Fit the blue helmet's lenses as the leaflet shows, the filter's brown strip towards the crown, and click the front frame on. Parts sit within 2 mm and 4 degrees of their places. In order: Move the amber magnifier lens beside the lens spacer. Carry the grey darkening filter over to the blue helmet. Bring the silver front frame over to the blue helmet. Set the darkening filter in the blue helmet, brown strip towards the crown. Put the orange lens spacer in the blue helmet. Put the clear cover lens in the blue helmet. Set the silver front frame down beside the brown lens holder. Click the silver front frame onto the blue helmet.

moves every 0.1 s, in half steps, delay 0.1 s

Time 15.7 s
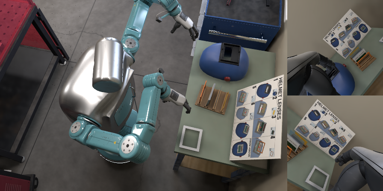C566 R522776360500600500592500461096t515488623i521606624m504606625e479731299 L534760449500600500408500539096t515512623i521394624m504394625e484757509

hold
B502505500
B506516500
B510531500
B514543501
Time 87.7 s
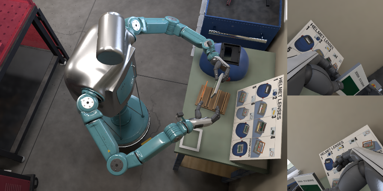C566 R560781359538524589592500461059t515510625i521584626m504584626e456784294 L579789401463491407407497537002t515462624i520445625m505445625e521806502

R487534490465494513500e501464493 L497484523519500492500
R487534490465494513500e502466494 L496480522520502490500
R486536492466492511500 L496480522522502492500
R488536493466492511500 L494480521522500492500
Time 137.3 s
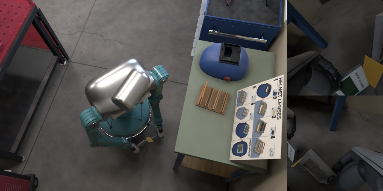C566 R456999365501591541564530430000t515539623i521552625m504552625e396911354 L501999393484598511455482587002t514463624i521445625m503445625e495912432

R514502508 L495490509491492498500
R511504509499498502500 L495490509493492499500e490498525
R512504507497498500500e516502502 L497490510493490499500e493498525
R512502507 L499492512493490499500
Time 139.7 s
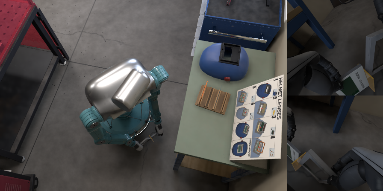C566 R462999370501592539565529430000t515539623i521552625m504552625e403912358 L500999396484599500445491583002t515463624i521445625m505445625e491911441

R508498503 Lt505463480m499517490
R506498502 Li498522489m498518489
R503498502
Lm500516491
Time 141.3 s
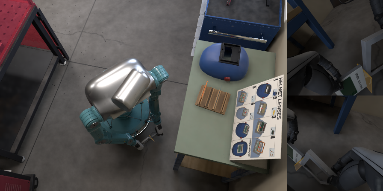C566 R463999371500592539565530430000t516539623i521552625m504552624e404912359 L499999396484599500445491583002t515463624i522445625m501446624e494911442

L501498498
Lm503512494e519502505
Lt505463481i498523488m502514492
Le524502501
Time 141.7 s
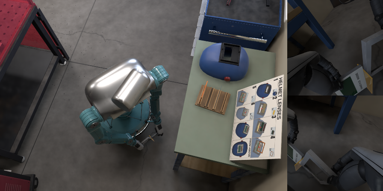C566 R463999371500592539565529430000t516539623i521552625m504552624e404912359 L499999396484599500445491583002t515462624i521445625m504445625e496911443

Ri498477488m501490495 Lm499517490e527502501
Lt505463480i498523488m497520488e527502498
Le525502497
Rm499491496 Lt506462480m499516491
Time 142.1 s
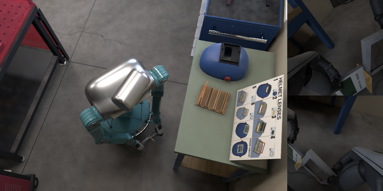C566 R463999371500592539565529430000t516539623i521552625m506552624e404912359 L499999396484599500445491583002t515463624i521446625m506446624e501911443

R500498500 L498498499i498522488m501512493
R500496500 L498494499
R499494502m501490495 L500492500
R497490500 L500490500
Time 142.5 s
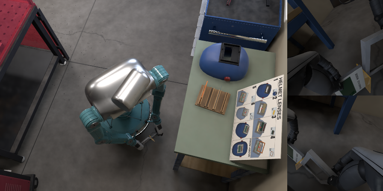C566 R464999371500592539565529430000t515540623i520553625m504552625e403912358 L499999396484599500445491583002t515463624i521446625m504446624e503911443

R498488499 L500486500
R501484498 L498484499
R503482500 L501480498e499494527
R504478501 L501476498e504494531
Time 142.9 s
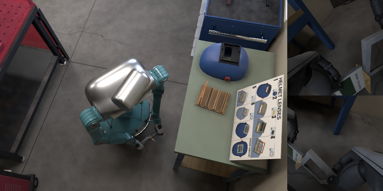C566 R463999371500592539565529430000t515540623i520553625m506552625e400911357 L499999396484599500445491583002t515463624i521446625m504446624e502910448

R503474500 L501474498e506494532
R501472498 L501474498
R501472498 L501472498
R503472500 L501472498
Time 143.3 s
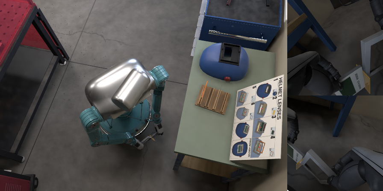C566 R464999371500592539565529430000t515540623i520553625m506552625e396911354 L500999395484599500445491583002t515463624i521446625m504446624e503909455

R501474498 L500472500
R502474497 L498472499
R501472498 L501472498
R501472498 L501474498
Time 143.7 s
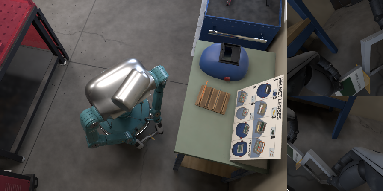C566 R464999370500592539565529430000t515540623i520553625m506552625e393910352 L500999395484599500445491583002t515463624i521446625m504446624e506907460

R498472499 L498474499
R501474498e491496483 L500474500
R501480498 L500478500
R501486498 L501484498
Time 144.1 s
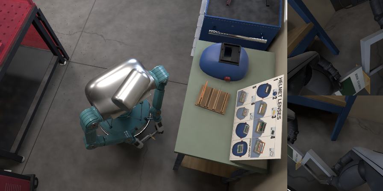C566 R464999370500592539565529430000t515540623i520553625m506552625e389909349 L500999395484599500445491583002t515463624i521446625m504446624e509905464

R500490500 L498488499
hold
L500498500
hold
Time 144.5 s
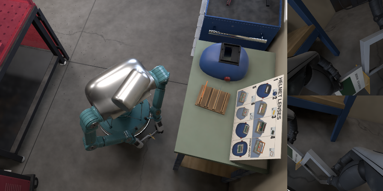C566 R464998370500592539565529430000t515540623i520553625m506552625e389908348 L500999395484599500445491583002t515463624i521446625m504446624e510904466

hold
L500502500497500500500
R499500502497500500500 L500504500496500502500
L497508500495500504500
R498502503496500502500 L497512500494500505500
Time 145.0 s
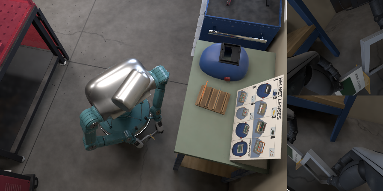C566 R464998370500593538565529429000t515540623i520553625m506552625e389908348 L500999395483599498445492583002t514463624i521446625m504446624e510904466

R498504503493502502500 L498516499492502507500e480502497
R496504505492502504500 L500518497491502505500e472504494
R495504506492502504500 L500518497488502506500
R494506505492502504500 L493520499489502507500e465506486
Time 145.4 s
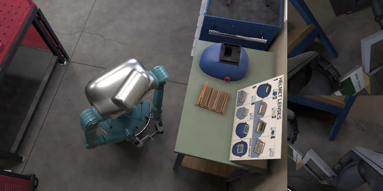C566 R463999370498594533563527427000t516540623i520553625m506552624e389909350 L499999394479598492446496584002t514463624i521446625m504446624e506905465

R494506505492502504500 L484524501493502509500e513510477
R495504504492502504500 L492522501491502508500e564510469
R496504505495502504500 L504520501489502507500e566508467
R495504504495502504500 L503516500491502508500
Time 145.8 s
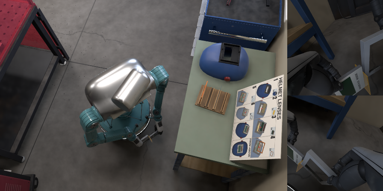C566 R462999371495596528561524425000t515540623i520553625m506552624e390910354 L498999394474596486448499585002t514463624i521446625m504446624e509907460

R494502501496504505500 L498510493493502509500
R497498498496504505500 L500506490495504509500
R499492494498504506500 L500502487498504509500
R499490492501504508500 L498500486501504508500t508462480i498523488m501512494
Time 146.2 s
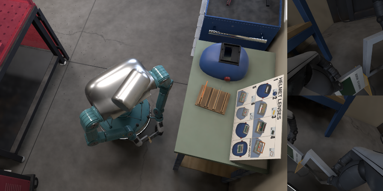C566 R461999371492597525559524423000t515540623i520553625m506552624e391910355 L497999393468593482450499587002t514463624i521446625m504446624e515908454

R500488490502504507500 L497498485501506508500
R499488489502506507500 L495496484501506508500
R497488490502506507500 L496496482504504508500
R497490490502504507500 L496496482504504508500
